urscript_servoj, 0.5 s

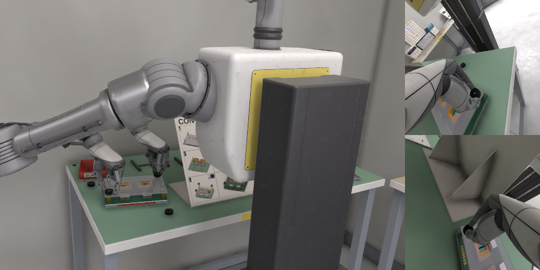R joints 90 4 -109 51 -55 95 20, 508 76 69, -1 -1 -100, -80 -59 1, 2, tips 17 38 133, 17 64 134, 7 49 69, -11 47 61. L joints 32 60 -40 117 103 -91 -84, 442 268 59, 0 0 -100, 75 67 0, 12, tips 15 -31 134, 16 -69 135, 7 -49 68, -11 -47 60. Torso joints 811. Base. Camera -638 564 589, 83 -48 -30, -49 -87 4
servoj([1.5734, 0.0629, -1.9069, 0.8833, -0.9596, 1.6621, 0.3449]) # right
rq_move(251) # right
set_thumb([0.017, 0.038, 0.133]) # right
set_index([0.017, 0.064, 0.134]) # right
set_middle([0.007, 0.049, 0.069]) # right
set_ring([-0.011, 0.047, 0.061]) # right
servoj([0.5670, 1.0442, -0.7014, 2.0390, 1.8007, -1.5924, -1.4606]) # left
rq_move(226) # left
set_thumb([0.015, -0.031, 0.134]) # left
set_index([0.016, -0.069, 0.135]) # left
set_middle([0.007, -0.049, 0.068]) # left
set_ring([-0.011, -0.047, 0.060]) # left
set_torso([0.811])
set_base([0.000, 0.000, 0.0000])

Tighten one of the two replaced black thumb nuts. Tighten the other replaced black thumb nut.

servoj([1.5733, 0.0629, -1.9071, 0.8833, -0.9606, 1.6615, 0.3437]) # right
rq_move(200) # right
set_thumb([0.015, 0.024, 0.135]) # right
set_index([0.017, 0.077, 0.136]) # right
set_middle([0.006, 0.047, 0.079]) # right
set_ring([-0.011, 0.043, 0.071]) # right
servoj([0.5661, 1.0450, -0.7014, 2.0397, 1.8002, -1.5929, -1.4597]) # left
rq_move(217) # left
set_thumb([0.015, -0.028, 0.134]) # left
set_index([0.016, -0.071, 0.136]) # left
set_middle([0.007, -0.048, 0.068]) # left
set_ring([-0.011, -0.046, 0.060]) # left
set_base([0.000, 0.000, -0.0003])
